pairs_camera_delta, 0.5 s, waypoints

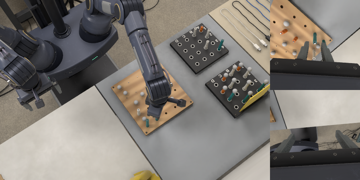R -333 33 1100, 5 40 92, -83 53 -19, 110. L 90 85 1201, 5 40 92, -35 87 -36, 32. Base. Camera 2063, -5 -40 -92

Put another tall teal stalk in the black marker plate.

R: position x=+0 y=+0 z=+0 rotation rx=-0.1 ry=+0.0 rz=+0.0 | L: position x=+3 y=+29 z=+70 rotation rx=-0.1 ry=+0.0 rz=+0.1 | base forward=+0 left=+0 turn_left=+0.0
